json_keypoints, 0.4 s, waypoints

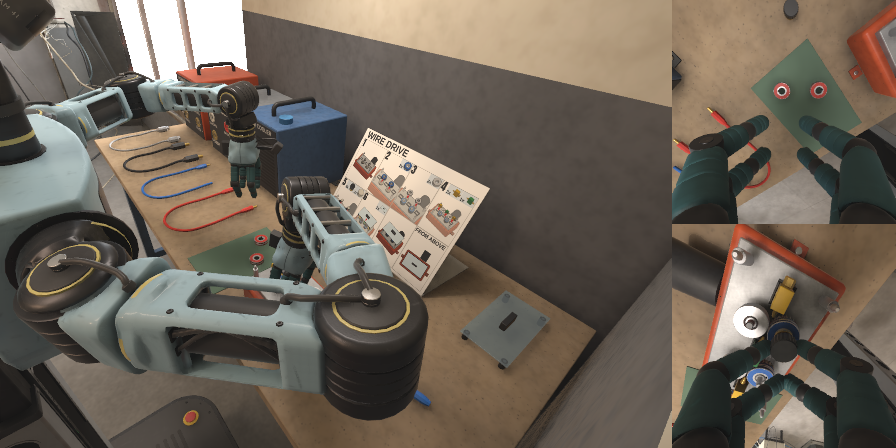R 357 -154 945, -8 12 -99, -90 -44 2, 18, tips 18 -17 131, 19 17 130, -19 5 126, -19 -5 126. L 438 151 1002, 0 0 -100, -64 -77 0, 28, tips 19 22 131, 19 -22 131, -19 -21 131, -19 22 131. Base. Camera 92 -562 1456, 55 60 -58, 76 -65 6
{"right": {"points": [366.7, -167.7, 1063.6, 374.3, -145.5, 944.4, 340.2, -162.3, 945.2], "thumb": [18.3, -17.1, 130.6], "index": [18.6, 17.0, 130.3], "middle": [-18.6, 5.0, 125.7], "ring": [-18.6, -5.0, 125.7]}, "left": {"points": [437.8, 150.3, 1122.1, 422.9, 132.2, 1002.0, 453.5, 168.9, 1002.1], "thumb": [18.7, 21.8, 130.9], "index": [18.6, -22.2, 130.9], "middle": [-18.6, -21.3, 130.7], "ring": [-18.6, 21.8, 130.8]}, "base": [0.0, 0.0, 0.000]}

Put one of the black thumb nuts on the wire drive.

{"right": {"points": [368.4, -169.0, 1062.0, 375.6, -151.7, 942.9, 352.2, -154.1, 943.5], "thumb": [18.6, 7.7, 119.2], "index": [18.6, -21.9, 103.9], "middle": [-18.6, -17.7, 110.6], "ring": [-18.6, 17.7, 110.6]}, "left": {"points": [437.8, 150.3, 1121.6, 422.9, 132.1, 1001.5, 453.7, 169.0, 1001.7], "thumb": [18.7, 21.5, 131.0], "index": [18.6, -23.2, 130.9], "middle": [-18.6, -20.8, 130.1], "ring": [-18.6, 21.0, 131.2]}, "base": [-0.1, 0.1, 0.000]}
